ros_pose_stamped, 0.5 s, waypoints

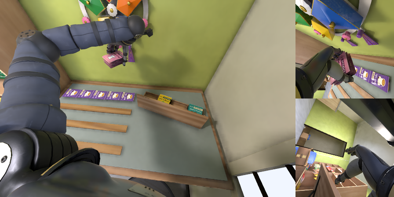R -10 204 -26, 7 100 -1, -94 7 33, 96, tips 15 -12 123, 21 106 124, 4 106 125, -13 107 122, -28 104 102. L 553 415 305, -11 26 -96, -41 -89 -19, 80, tips 15 2 125, 21 -94 126, 5 -92 126, -13 -93 121, -28 -92 108. Base. Head 26 49. Camera 121 35 602, 59 29 -75, 44 -90 0
right_pose: {position: {x: -0.0100, y: 0.2037, z: -0.0262}, orientation: {x: -0.390, y: 0.592, z: 0.560, w: 0.429}}
right_gripper: {position: 0.0960}
right_thumb: {thumb_x: 0.0150, thumb_y: -0.0120, thumb_z: 0.1231}
right_index: {index_x: 0.0211, index_y: 0.1057, index_z: 0.1242}
right_middle: {middle_x: 0.0040, middle_y: 0.1062, middle_z: 0.1253}
right_ring: {ring_x: -0.0125, ring_y: 0.1067, ring_z: 0.1216}
right_little: {little_x: -0.0282, little_y: 0.1044, little_z: 0.1022}
left_pose: {position: {x: 0.5528, y: 0.4153, z: 0.3050}, orientation: {x: -0.968, y: 0.204, z: 0.084, w: 0.116}}
left_gripper: {position: 0.0800}
left_thumb: {thumb_x: 0.0148, thumb_y: 0.0017, thumb_z: 0.1246}
left_index: {index_x: 0.0209, index_y: -0.0942, index_z: 0.1258}
left_middle: {middle_x: 0.0045, middle_y: -0.0923, middle_z: 0.1257}
left_ring: {ring_x: -0.0130, ring_y: -0.0930, ring_z: 0.1213}
left_little: {little_x: -0.0277, little_y: -0.0918, little_z: 0.1083}
base: {forward: 0.0000, left: 0.0000, turn_left: 0.000}
head: {pan: 0.450, tilt: 0.849}

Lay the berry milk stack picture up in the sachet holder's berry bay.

right_pose: {position: {x: -0.0101, y: 0.2032, z: -0.0258}, orientation: {x: -0.390, y: 0.592, z: 0.560, w: 0.429}}
right_thumb: {thumb_x: 0.0149, thumb_y: -0.0119, thumb_z: 0.1231}
right_index: {index_x: 0.0211, index_y: 0.1056, index_z: 0.1243}
right_middle: {middle_x: 0.0039, middle_y: 0.1062, middle_z: 0.1253}
right_ring: {ring_x: -0.0126, ring_y: 0.1067, ring_z: 0.1216}
right_little: {little_x: -0.0282, little_y: 0.1043, little_z: 0.1022}
left_pose: {position: {x: 0.5869, y: 0.2995, z: 0.3097}, orientation: {x: -0.985, y: 0.100, z: 0.095, w: 0.108}}
left_gripper: {position: 0.0646}
left_thumb: {thumb_x: 0.0148, thumb_y: -0.0283, thumb_z: 0.1241}
left_index: {index_x: 0.0209, index_y: -0.0816, index_z: 0.1267}
left_middle: {middle_x: 0.0045, middle_y: -0.0864, middle_z: 0.1247}
left_ring: {ring_x: -0.0119, ring_y: -0.0868, ring_z: 0.1219}
left_little: {little_x: -0.0280, little_y: -0.0934, little_z: 0.1082}
base: {forward: 0.0001, left: 0.0000, turn_left: 0.000}
